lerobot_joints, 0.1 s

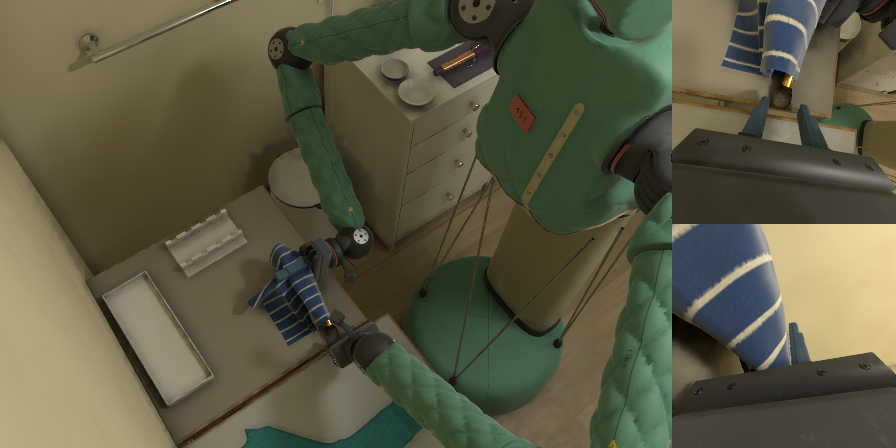R joints 41 50 -95 119 -62 -82 20, 637 -177 894, 99 1 14, -14 -1 99, 16. L joints 80 38 -119 115 71 -25 -9, 588 -10 835, 1 -61 -79, -100 0 -1, 40. Torso joints 793. Base. Camera 908 455 2224, -29 -44 -85, -84 55 0
{"right_j1.pos": 40.9, "right_j2.pos": 49.7, "right_j3.pos": -94.9, "right_j4.pos": 118.8, "right_j5.pos": -62.2, "right_j6.pos": -82.2, "right_j7.pos": 20.3, "right_grip.pos": 14, "left_j1.pos": 80.0, "left_j2.pos": 38.0, "left_j3.pos": -118.9, "left_j4.pos": 114.9, "left_j5.pos": 71.2, "left_j6.pos": -25.1, "left_j7.pos": -9.2, "left_grip.pos": 36, "t1.pos": 793.3, "forward.pos": 0.0, "left.pos": 0.0, "turn_left.pos": 0.0}

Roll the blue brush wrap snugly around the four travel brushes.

{"right_j1.pos": 40.9, "right_j2.pos": 49.7, "right_j3.pos": -94.9, "right_j4.pos": 118.8, "right_j5.pos": -62.1, "right_j6.pos": -82.1, "right_j7.pos": 20.3, "right_grip.pos": 12, "left_j1.pos": 79.4, "left_j2.pos": 37.4, "left_j3.pos": -118.8, "left_j4.pos": 114.3, "left_j5.pos": 70.8, "left_j6.pos": -25.0, "left_j7.pos": -9.0, "left_grip.pos": 36, "t1.pos": 793.3, "forward.pos": 0.0, "left.pos": 0.0, "turn_left.pos": 0.0}
